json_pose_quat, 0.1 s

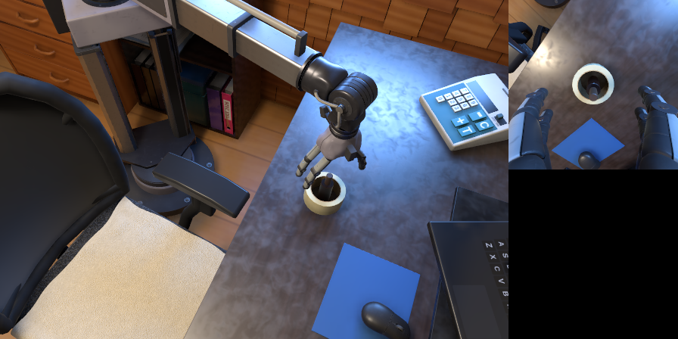R 741 362 877, 0 0 -100, 0 100 0, 126, tips 19 -74 146, 18 74 146, -18 74 147, -18 -74 147. Camera 1171 -15 1684, -51 21 -83, 37 93 1
{"arm": {"position": [0.741, 0.362, 0.877], "rotation": [0.000, 0.000, -1.000, 0.000], "gripper": 0.126, "thumb": [0.019, -0.074, 0.146], "index": [0.018, 0.074, 0.146], "middle": [-0.018, 0.074, 0.147], "ring": [-0.018, -0.074, 0.147]}}

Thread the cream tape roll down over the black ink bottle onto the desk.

{"arm": {"position": [0.741, 0.362, 0.906], "thumb": [0.019, -0.074, 0.147], "index": [0.018, 0.074, 0.147]}}
